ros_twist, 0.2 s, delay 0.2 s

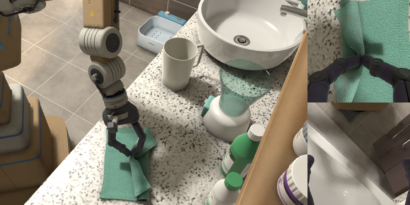R 347 5 948, 0 0 -100, 0 100 0, 126, tips 0 -74 146, 0 74 147. L 457 494 893, 49 16 -86, -22 -93 -30, 0, tips 0 11 144, 0 -6 143. Camera 827 410 1583, -59 21 -78, 25 97 7

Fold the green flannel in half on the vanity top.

right_twist: {linear: {x: 0.000, y: 0.000, z: 0.000}, angular: {x: 0.00, y: 0.00, z: 0.00}}
right_gripper: {position: 0.126}
right_thumb: {thumb_x: 0.000, thumb_y: 0.000, thumb_z: 0.000}
right_index: {index_x: 0.000, index_y: 0.000, index_z: 0.000}
left_twist: {linear: {x: -0.023, y: -0.090, z: -0.024}, angular: {x: 0.64, y: -0.15, z: 0.00}}
left_gripper: {position: 0.000}
left_thumb: {thumb_x: 0.000, thumb_y: 0.000, thumb_z: 0.000}
left_index: {index_x: 0.000, index_y: 0.000, index_z: 0.000}
